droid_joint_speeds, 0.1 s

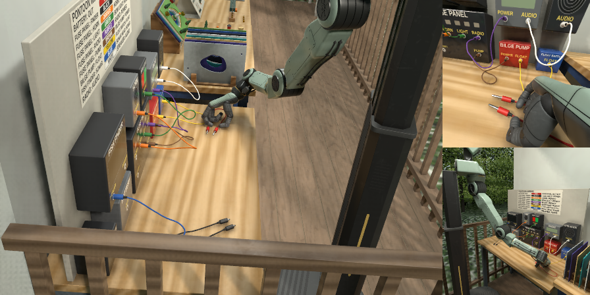R joints 56 31 44 46 -82 -61, 503 -326 0, -4 48 -87, 100 8 0, 11, tips 22 35 129, 23 78 131, 8 52 90, -13 48 80. Torso joints 694. Base. Camera 80 1264 964, 20 -82 -54, -96 -28 6

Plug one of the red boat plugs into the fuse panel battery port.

[-0.04, -0.17, 0.27, -0.01, -0.05, 0.11, 0.91, 0.000, 0.000, 0.000, 0.000, 0.000, 0.000, 0.000, 0.000, 0.000, 0.000, 0.000, 0.000, 0.000, 0.000, 0.000, 0.00]
